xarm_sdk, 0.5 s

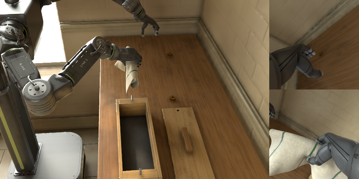R 546 -178 220, 31 29 -90, 94 6 34, 31, tips 12 14 104, 18 61 106, 3 54 104, -10 55 102, -23 52 91. L 662 181 163, 0 0 -100, -99 -17 0, 57, tips 13 -4 104, 18 -74 105, 3 -74 105, -11 -75 102, -24 -76 91. Base. Camera 474 -1210 893, 6 78 -62, 100 -8 0
right.set_servo_cartesian([546.2, -177.7, 220.2, 159.2, -14.8, 99.0])
right.set_gripper_position(324)
right.move_thumb(12.4, 14.2, 103.9)
right.move_index(18.0, 61.3, 105.7)
right.move_middle(2.9, 53.7, 104.4)
right.move_ring(-10.3, 54.7, 102.1)
right.move_little(-23.4, 52.3, 91.5)
left.set_servo_cartesian([661.9, 181.2, 163.3, -179.8, 0.3, -80.4])
left.set_gripper_position(605)
left.move_thumb(12.7, -4.3, 104.1)
left.move_index(17.9, -74.5, 105.1)
left.move_middle(3.3, -74.2, 105.1)
left.move_ring(-10.9, -74.8, 102.5)
left.move_little(-23.5, -76.4, 91.1)
base.move(0.0, 0.0, 0.0)

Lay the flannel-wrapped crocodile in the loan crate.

right.set_servo_cartesian([550.3, -261.2, 223.1, 157.3, -15.4, 99.6])
right.set_gripper_position(164)
right.move_thumb(13.2, 28.0, 102.1)
right.move_index(17.0, 49.8, 103.9)
right.move_middle(3.1, 51.2, 103.5)
right.move_ring(-10.7, 53.6, 102.1)
left.set_servo_cartesian([661.7, 180.9, 163.4, -179.8, 0.3, -80.4])
left.set_gripper_position(611)
left.move_thumb(12.8, -4.3, 104.1)
left.move_index(18.0, -74.6, 104.7)
left.move_little(-23.3, -75.6, 92.0)
base.move(0.0, -0.1, 0.0)
